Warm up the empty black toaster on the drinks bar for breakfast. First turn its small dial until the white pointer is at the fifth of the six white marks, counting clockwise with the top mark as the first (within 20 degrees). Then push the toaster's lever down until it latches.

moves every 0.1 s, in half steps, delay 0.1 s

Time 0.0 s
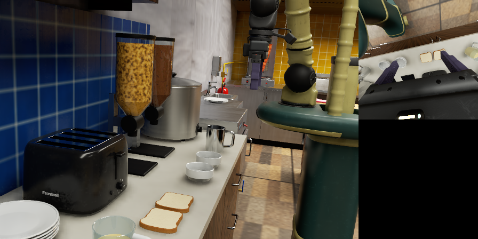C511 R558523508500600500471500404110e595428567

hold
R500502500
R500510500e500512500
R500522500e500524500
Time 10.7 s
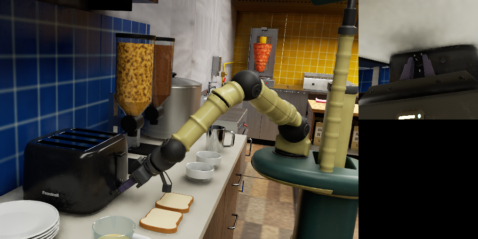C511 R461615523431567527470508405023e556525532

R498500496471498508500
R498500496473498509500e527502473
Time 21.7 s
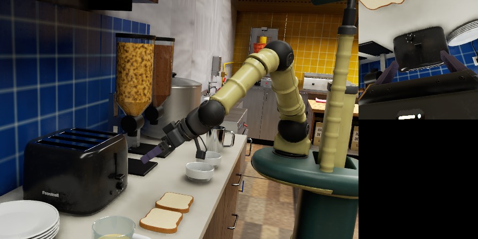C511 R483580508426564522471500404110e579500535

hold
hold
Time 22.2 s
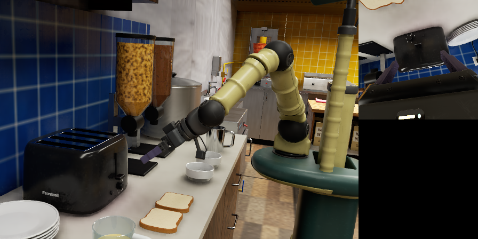C511 R483580508426564522471500404110e579500535

done
